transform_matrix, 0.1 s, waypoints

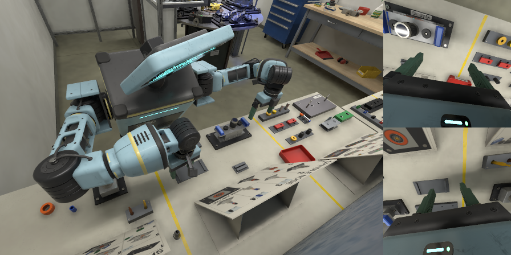R 407 -12 132, 0 0 -100, 12 -99 0, 60. L 299 453 162, 0 -1 -100, -1 100 -1, 110. Base. Camera 704 -177 734, -58 36 -73, 45 89 8
right matrix: 0.993 0.119 -0.003 0.407 0.119 -0.993 -0.002 -0.012 -0.003 0.002 -1.000 0.132; gripper: 0.060
left matrix: -1.000 -0.013 0.004 0.299 -0.013 1.000 -0.010 0.453 -0.004 -0.010 -1.000 0.162; gripper: 0.110
base: 0.000 0.000 0.000

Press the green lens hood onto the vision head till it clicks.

right matrix: 0.995 0.104 0.001 0.407 0.104 -0.995 -0.004 -0.011 0.000 0.004 -1.000 0.132
left matrix: -1.000 -0.018 0.003 0.300 -0.018 0.999 -0.027 0.454 -0.003 -0.027 -1.000 0.161
base: 0.005 -0.009 -0.001
